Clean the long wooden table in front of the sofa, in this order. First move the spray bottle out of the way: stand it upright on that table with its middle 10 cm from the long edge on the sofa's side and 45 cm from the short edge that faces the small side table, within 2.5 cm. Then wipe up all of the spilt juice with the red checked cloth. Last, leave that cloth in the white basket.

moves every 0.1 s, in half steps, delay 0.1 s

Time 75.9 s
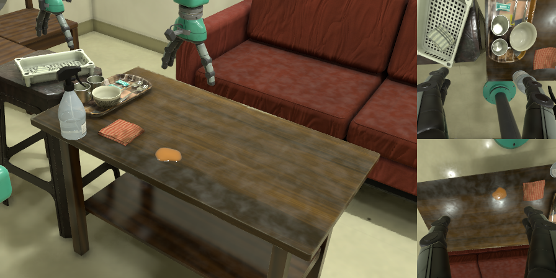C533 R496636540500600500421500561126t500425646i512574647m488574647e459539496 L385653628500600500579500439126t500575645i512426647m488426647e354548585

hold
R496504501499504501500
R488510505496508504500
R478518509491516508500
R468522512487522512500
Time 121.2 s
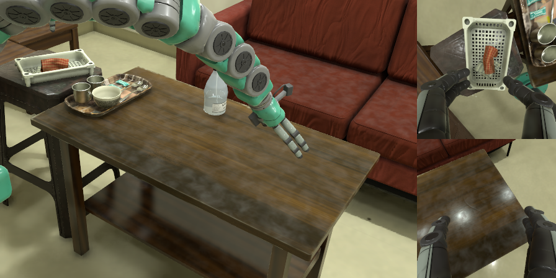C533 R558664510549582530553500415126t500425646i512574646m488574647e483568461 L366660675500600500549500413058t500538645i512463647m488463647e337582620

hold
hold
hold
hold
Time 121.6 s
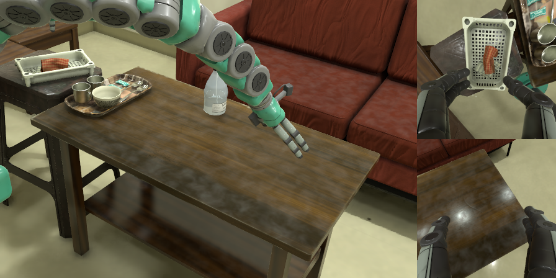C533 R558664510549582530553500415126t500425646i512574646m488574647e483568461 L366660675500600500549500413058t500538645i512463647m488463647e337582620

hold
hold
hold
hold
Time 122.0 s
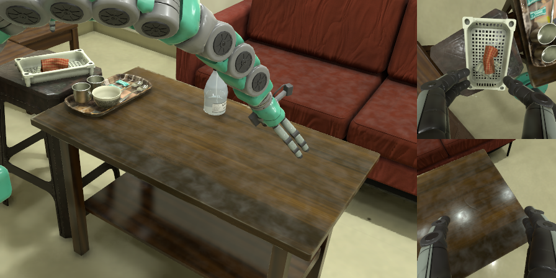C533 R558664510549582530553500415126t500425646i512574646m488574647e483568461 L366660675500600500549500413058t500538645i512463647m488463647e337582620

hold
hold
hold
hold
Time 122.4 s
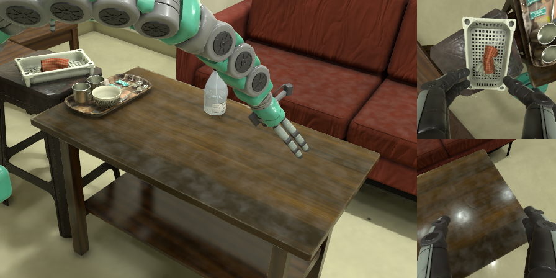C533 R558664510549582530553500415126t500425646i512574646m488574647e483568461 L366660675500600500549500413058t500538645i512463647m488463647e337582620

done
